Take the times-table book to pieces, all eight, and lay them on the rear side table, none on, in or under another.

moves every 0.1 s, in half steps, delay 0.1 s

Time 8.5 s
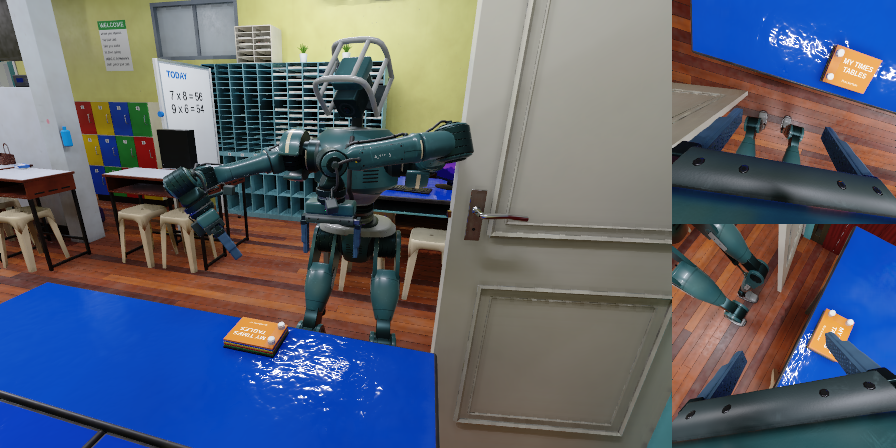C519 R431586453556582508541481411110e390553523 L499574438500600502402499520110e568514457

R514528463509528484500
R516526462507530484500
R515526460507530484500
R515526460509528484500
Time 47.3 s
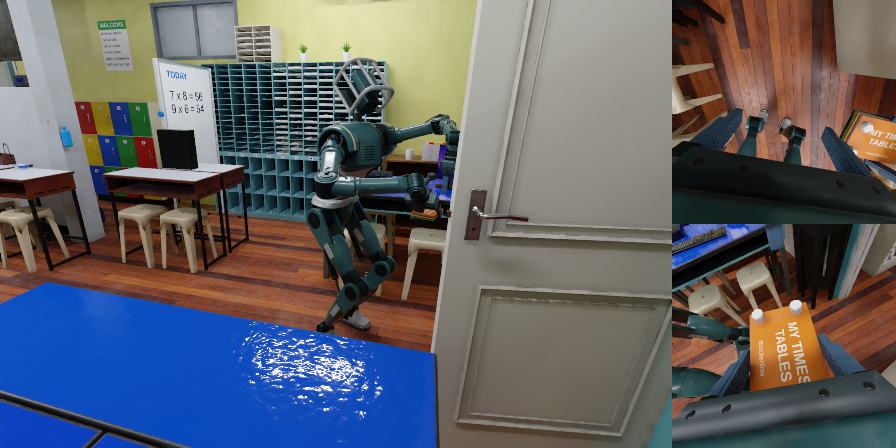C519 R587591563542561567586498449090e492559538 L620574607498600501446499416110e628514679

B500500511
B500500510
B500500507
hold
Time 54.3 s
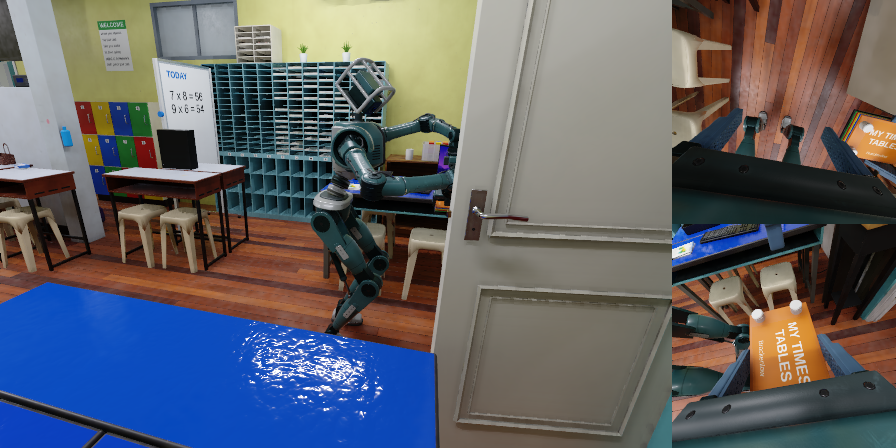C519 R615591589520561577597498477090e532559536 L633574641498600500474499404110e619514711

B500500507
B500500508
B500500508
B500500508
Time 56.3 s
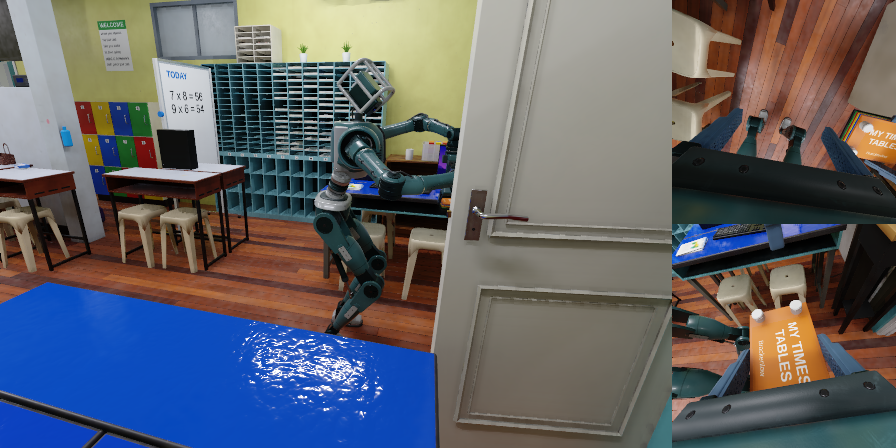C519 R624591601510561578599498489090e548559539 L636574655498600500486499401110e613514724

B500500506
B500500506
B500500505
B500500504
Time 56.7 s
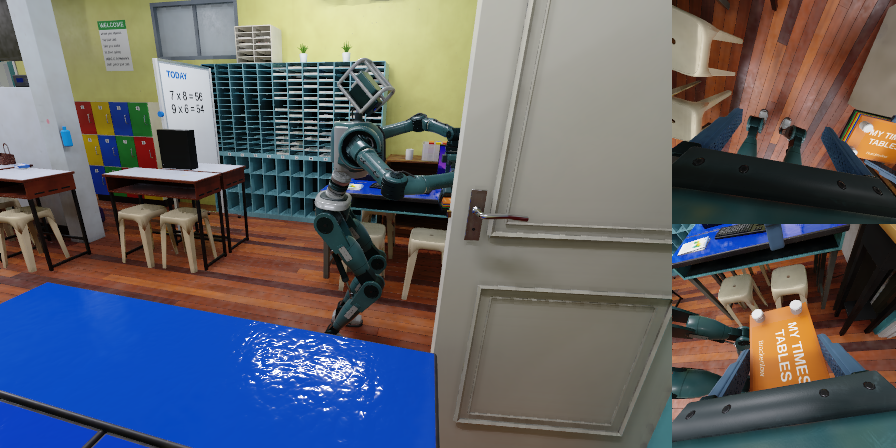C519 R625591603508561579600498491090e551559540 L636574657498600500488499401110e612514725

B500500504
B500500504
B500500503
B500500502
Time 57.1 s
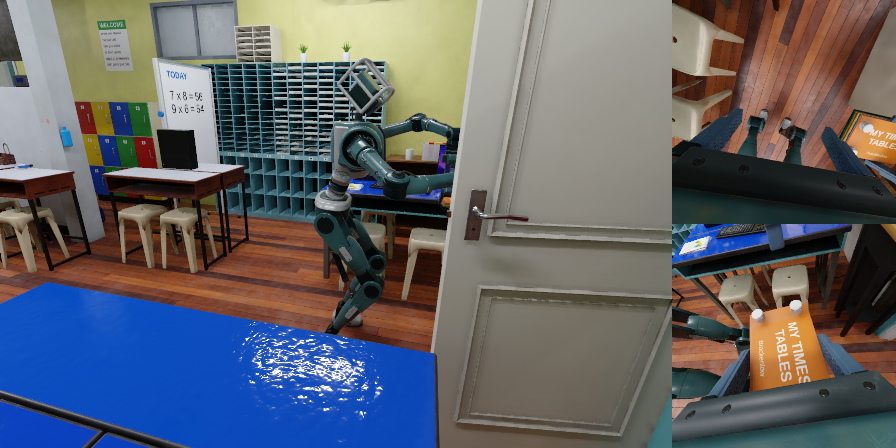C519 R626591605507561579600498492090e552559540 L636574659498600500489499401110e611514727

B500500502
hold
hold
B500500502
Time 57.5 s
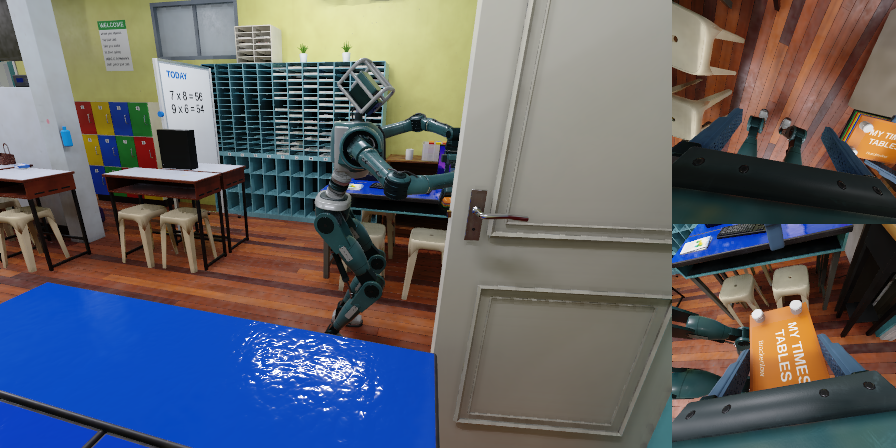C519 R626591605507561579600498493090e553559540 L636574660498600500490499401110e611514727

B500500506
B500500510
B500500511
B500500509
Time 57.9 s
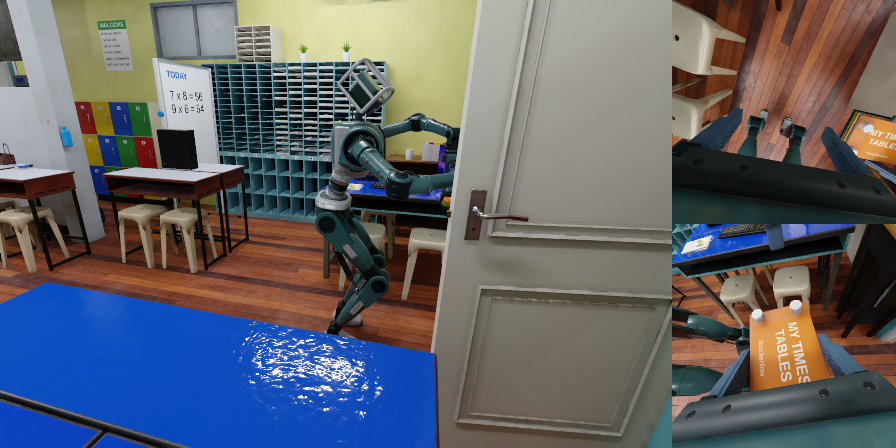C519 R627591607506561579600498494090e555559541 L636574662498600500491499400110e610514729

hold
hold
B500500501
hold
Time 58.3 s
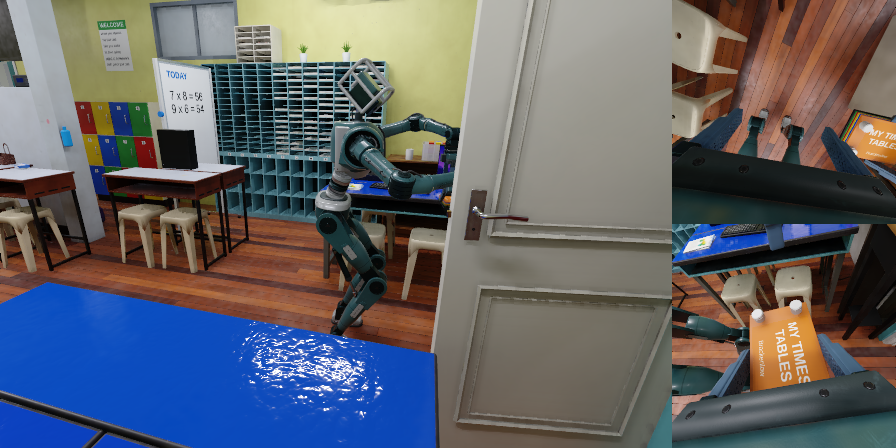C519 R628591609504561579600498496090e557559542 L636574664498600499493499400110e609514730

B500500502
B500500503
B500500503
B500500503
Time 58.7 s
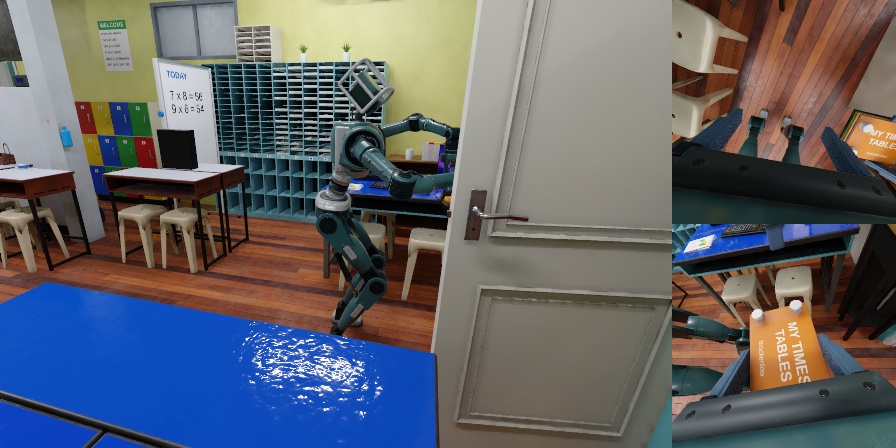C519 R628591610504561579600498497090e558559542 L636574664498600500494499400110e608514731

B500500504
B500500505
B500500506
B500500506
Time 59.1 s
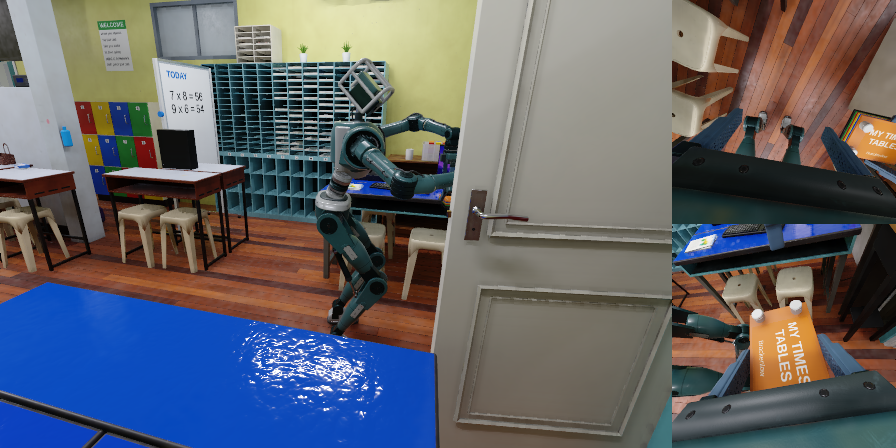C519 R629591611503561579600498498090e560559542 L636574666498600499495499400110e608514732

B500500506
B500500506
B500500507
B500500507
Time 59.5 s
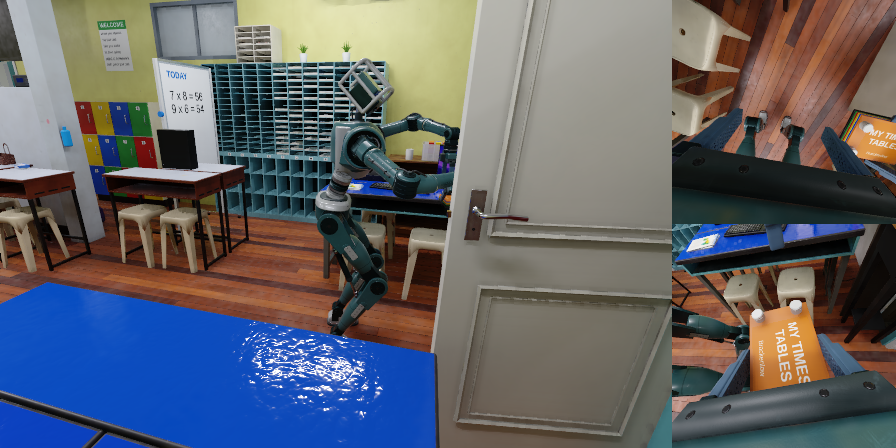C519 R630591613501561579600498500090e562559543 L636574668498600499497499400110e606514733

B500500508
B500500508
B500500508
B500500508
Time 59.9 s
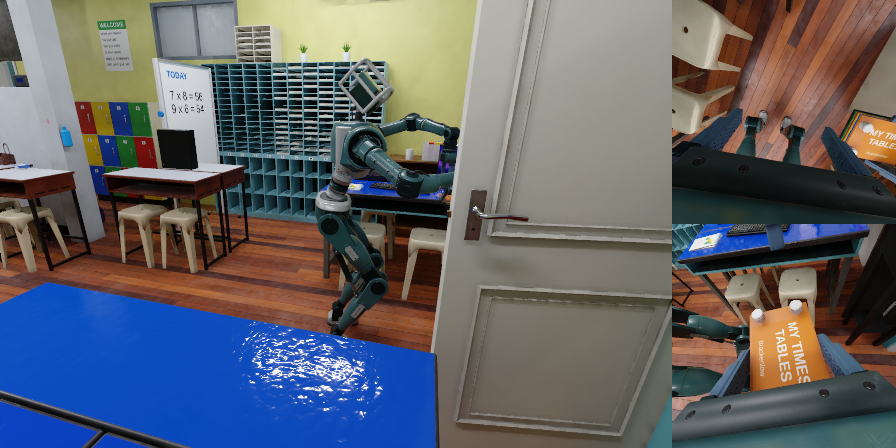C519 R631591616499561579600498502090e565559544 L636574671498600499499499400110e605514736

B500500508
B500500509
B500500509
B500500509
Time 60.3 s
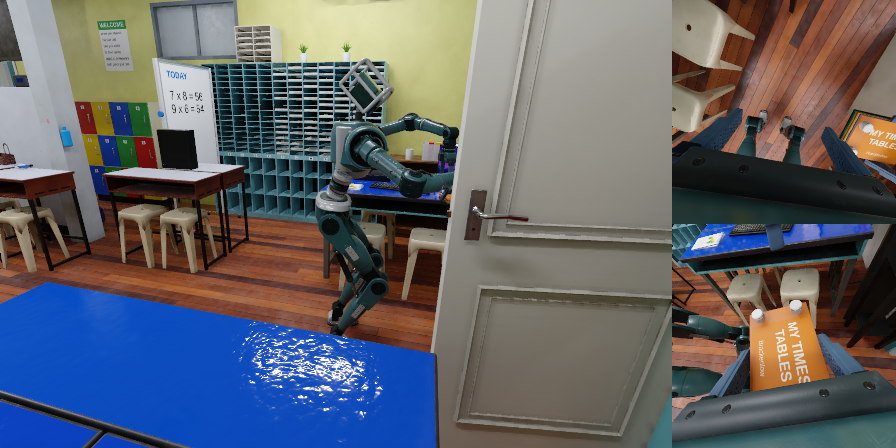C519 R633591619497561579600498505090e568559546 L636574674498600499502499400110e603514738

B500500508
B500500508
B500500509
B500500509
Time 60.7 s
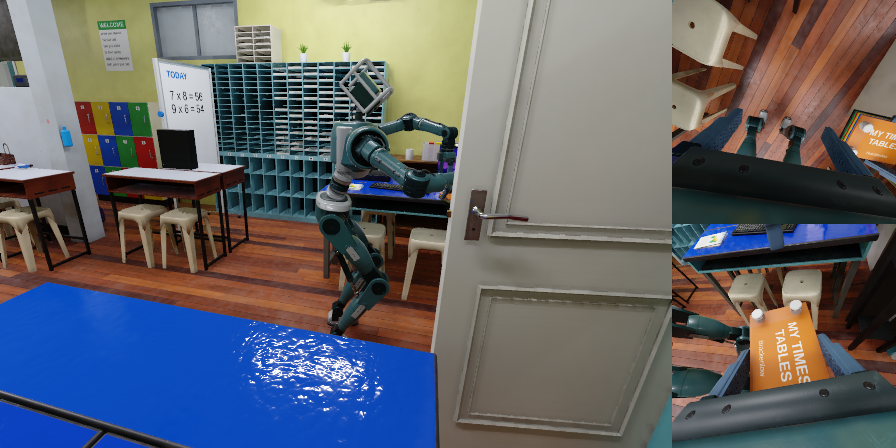C519 R634591622495561579600498508090e571559547 L636574677498600499504499400110e601514740

B500500508
B500500508
B500500508
B500500508
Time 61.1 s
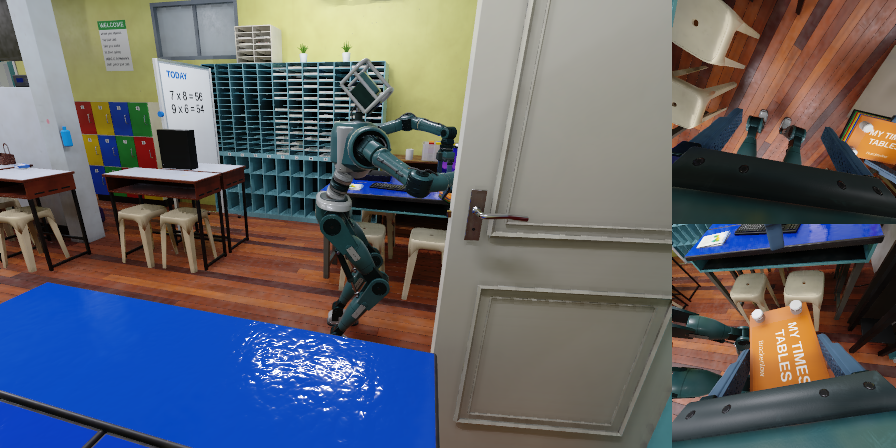C519 R635591625493561579599498510090e575559548 L636574680498600499507499400110e599514742

B500500507
B500500507
B500500506
B500500506
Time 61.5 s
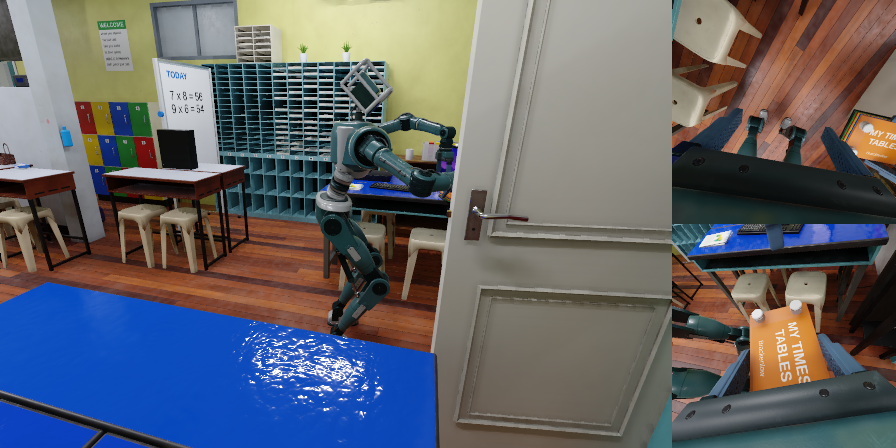C519 R636591628491561579599498513090e577559550 L635574683498600499509499400110e597514744

B500500506
B500500506
B500500505
B500500504
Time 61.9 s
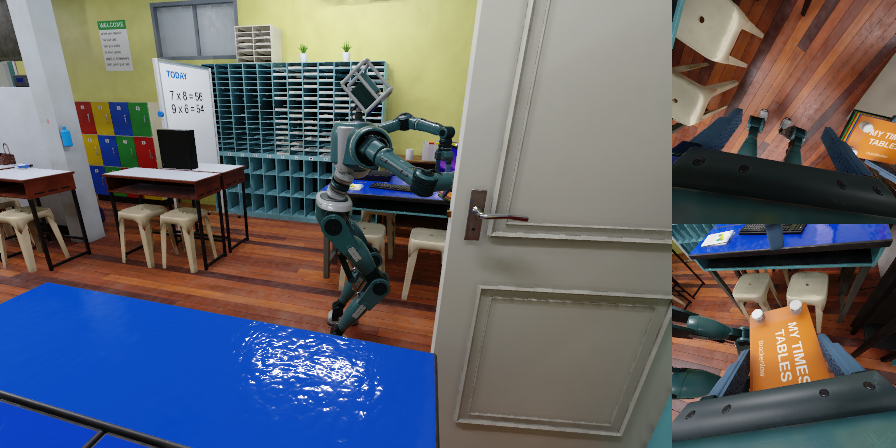C519 R637591630490561578599498514090e579559551 L635574685498600499511499401110e596514746

B500500504
B500500503
B500500502
B500500502
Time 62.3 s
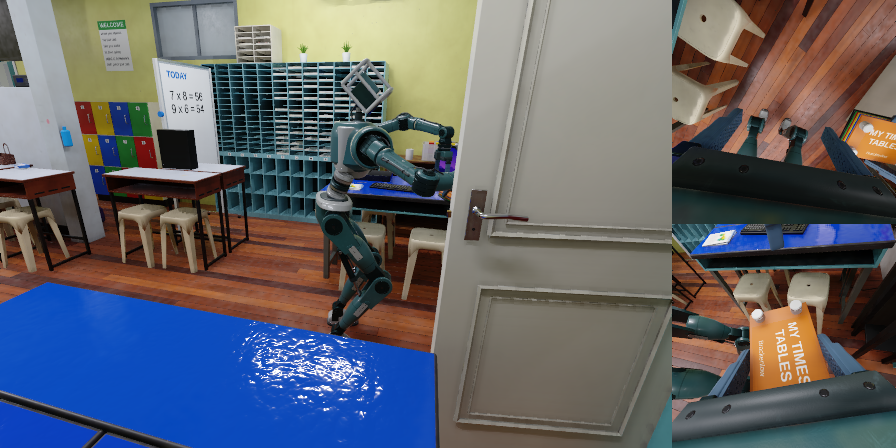C519 R637591631489561578599498516090e581559552 L635574687498600499512499401110e595514746

hold
B500500501
hold
B500500502
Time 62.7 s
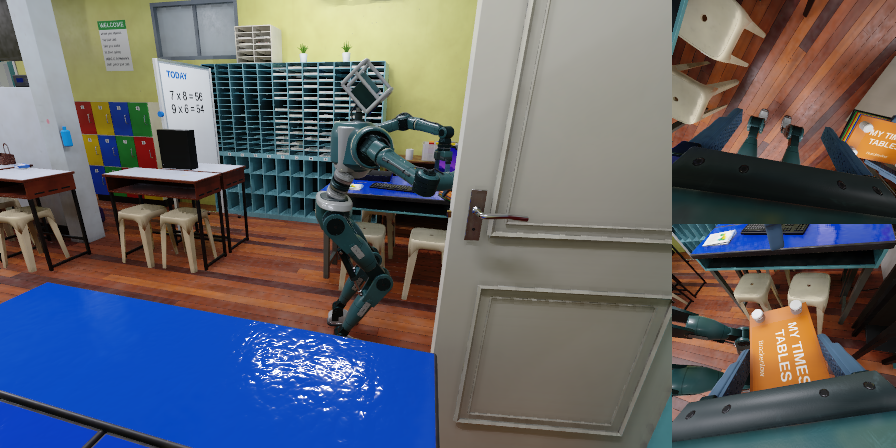C519 R637591632489561578599498516090e581559552 L635574687498600499513499401110e594514747

B500500506
B500500510
B500500513
B500500515
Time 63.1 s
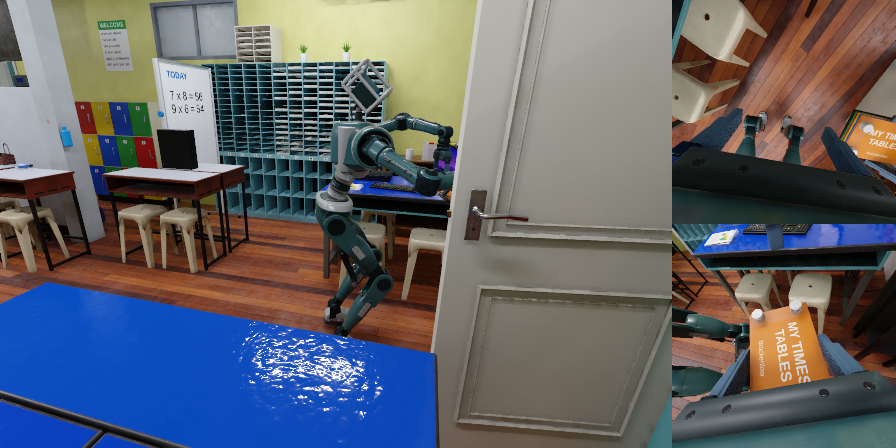C519 R638591634487561578598498518090e583559553 L634574690498600499515499401110e593514748

B500500518
B500500521
B500500524
B500500525
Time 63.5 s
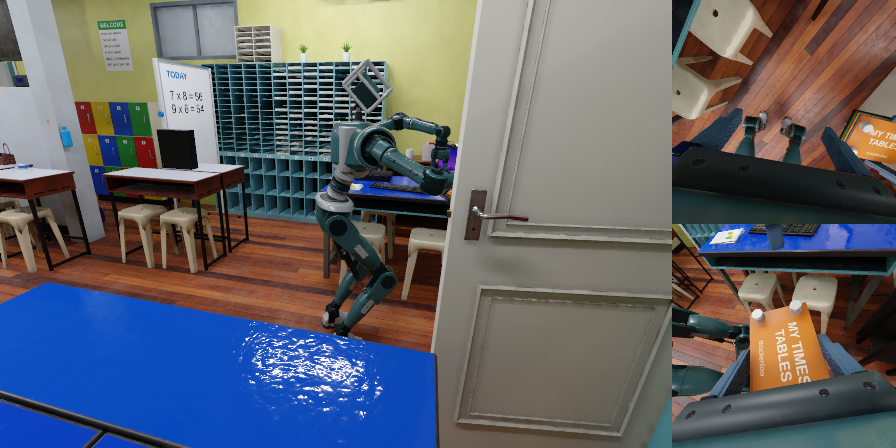C519 R640591642482561577597498524090e590559557 L633574697498600499521499402110e588514752

B500500526
B500500526
B500500526
B500500526
